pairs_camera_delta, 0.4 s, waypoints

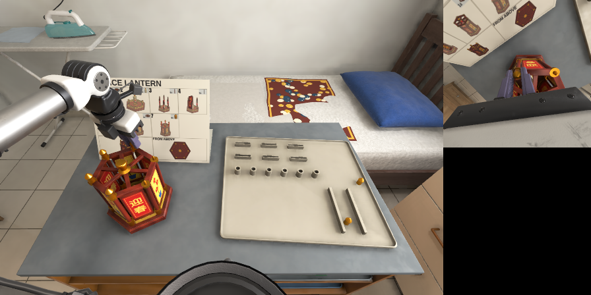R -254 -15 618, 6 55 84, 93 27 -24, 17. Base. Head 0 47. Camera 645, 0 -68 -73

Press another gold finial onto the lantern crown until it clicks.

position x=+0 y=+0 z=+0 rotation rx=+0.0 ry=+0.0 rz=-0.1 grip=+16
